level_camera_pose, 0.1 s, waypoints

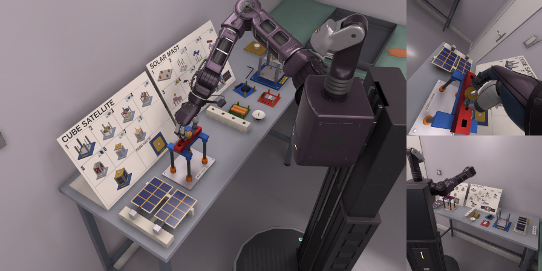R -51 914 905, 0 100 1, -77 1 -64, 25, tips 13 21 104, 20 59 105, 5 59 105, -8 34 55, -18 33 50. Base. Camera 1099, 0 71 70, 100 0 0
R487729476500600501423501436025t500500500i500500500m500500500r500500500l500500500 B500500500

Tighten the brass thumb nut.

R487728476500600500439500421009t500505499i500497499m500497499 B500501500
